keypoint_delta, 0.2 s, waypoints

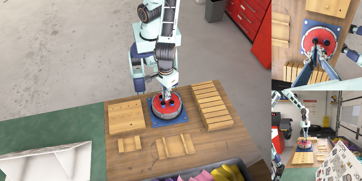R 50 758 560, 0 100 0, -57 0 82, 3. Base. Camera 903, -10 77 62, 99 13 0

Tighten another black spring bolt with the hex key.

R500503500497499504502499496 B500500500
